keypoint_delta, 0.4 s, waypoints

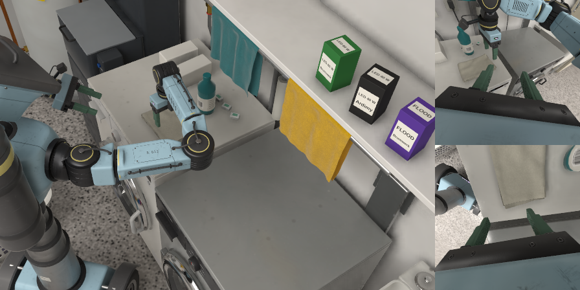R -130 1269 1174, -1 100 0, 80 0 60, 79. L -352 1125 1096, 89 45 -2, -6 7 -100, 58. Camera 1422, 3 77 64, 100 -3 0

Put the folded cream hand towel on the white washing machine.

R502496495500500498500500498 L501500500499499501499499501
